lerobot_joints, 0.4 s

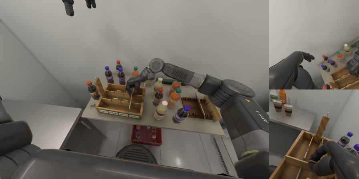R joints 76 21 -82 88 109 -60 -19, 394 68 1045, -34 10 -94, 13 99 6, 0, tips 15 38 125, 23 51 126, 6 54 125, -10 43 56, -22 42 51. L joints 124 41 -63 96 90 -115 55, 389 200 1441, 0 0 -100, -100 0 0, 96, tips 15 12 123, 24 -105 124, 6 -106 125, -10 -40 66, -22 -39 60. Torso joints 396. Head 7 50. Camera 69 11 1483, 64 8 -77, 12 -99 0
{"right_j1.pos": 76.4, "right_j2.pos": 21.3, "right_j3.pos": -81.7, "right_j4.pos": 87.7, "right_j5.pos": 109.1, "right_j6.pos": -60.1, "right_j7.pos": -19.0, "right_grip.pos": 0, "right_thumb_x.pos": 14.7, "right_thumb_y.pos": 38.5, "right_thumb_z.pos": 124.5, "right_index_x.pos": 23.4, "right_index_y.pos": 51.5, "right_index_z.pos": 125.8, "right_middle_x.pos": 5.8, "right_middle_y.pos": 53.6, "right_middle_z.pos": 125.0, "right_ring_x.pos": -10.4, "right_ring_y.pos": 42.9, "right_ring_z.pos": 55.7, "right_little_x.pos": -21.8, "right_little_y.pos": 41.6, "right_little_z.pos": 51.1, "left_j1.pos": 123.7, "left_j2.pos": 40.9, "left_j3.pos": -62.7, "left_j4.pos": 95.9, "left_j5.pos": 90.2, "left_j6.pos": -115.4, "left_j7.pos": 54.5, "left_grip.pos": 100, "left_thumb_x.pos": 15.1, "left_thumb_y.pos": 12.3, "left_thumb_z.pos": 123.0, "left_index_x.pos": 23.9, "left_index_y.pos": -105.4, "left_index_z.pos": 124.4, "left_middle_x.pos": 5.9, "left_middle_y.pos": -106.2, "left_middle_z.pos": 125.3, "left_ring_x.pos": -10.0, "left_ring_y.pos": -39.9, "left_ring_z.pos": 66.0, "left_little_x.pos": -21.6, "left_little_y.pos": -38.9, "left_little_z.pos": 59.8, "t1.pos": 396.0, "pan.pos": 7.1, "tilt.pos": 50.0}

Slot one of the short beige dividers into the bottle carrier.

{"right_j1.pos": 76.6, "right_j2.pos": 21.3, "right_j3.pos": -83.4, "right_j4.pos": 87.6, "right_j5.pos": 109.7, "right_j6.pos": -58.5, "right_j7.pos": -19.8, "right_grip.pos": 0, "right_thumb_x.pos": 17.8, "right_thumb_y.pos": 54.5, "right_thumb_z.pos": 118.8, "right_index_x.pos": 20.8, "right_index_y.pos": 42.1, "right_index_z.pos": 121.6, "right_middle_x.pos": 5.6, "right_middle_y.pos": 48.5, "right_middle_z.pos": 121.6, "right_ring_x.pos": -10.7, "right_ring_y.pos": 42.5, "right_ring_z.pos": 55.9, "right_little_x.pos": -21.1, "right_little_y.pos": 40.7, "right_little_z.pos": 52.0, "left_j1.pos": 123.7, "left_j2.pos": 41.0, "left_j3.pos": -62.7, "left_j4.pos": 95.9, "left_j5.pos": 90.2, "left_j6.pos": -115.4, "left_j7.pos": 54.5, "left_grip.pos": 100, "left_thumb_x.pos": 15.0, "left_thumb_y.pos": 12.0, "left_thumb_z.pos": 123.1, "left_index_x.pos": 23.6, "left_index_y.pos": -105.5, "left_index_z.pos": 124.3, "left_middle_x.pos": 5.5, "left_middle_y.pos": -106.2, "left_middle_z.pos": 125.3, "left_ring_x.pos": -10.0, "left_ring_y.pos": -39.9, "left_ring_z.pos": 65.7, "left_little_x.pos": -20.9, "left_little_y.pos": -38.9, "left_little_z.pos": 60.6, "t1.pos": 396.1, "pan.pos": 7.1, "tilt.pos": 50.0}
